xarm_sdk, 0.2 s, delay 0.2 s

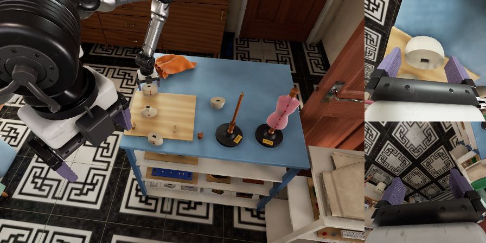R 588 -136 729, 0 0 -100, 0 100 0, 94. L 94 431 65, 0 0 -100, 59 81 0, 94. Base. Camera 792 -199 1029, -34 46 -82, 80 60 1
right.set_servo_cartesian([587.5, -136.3, 729.1, -179.9, 0.0, 180.0])
right.set_gripper_position(850)
left.set_servo_cartesian([93.9, 431.4, 65.2, -179.8, 0.0, 143.9])
left.set_gripper_position(849)
base.move(0.0, 0.0, 0.0)

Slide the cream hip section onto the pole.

right.set_servo_cartesian([587.4, -136.1, 729.0, -180.0, 0.0, 180.0])
left.set_servo_cartesian([94.5, 431.1, 39.6, -179.9, 0.0, 144.0])
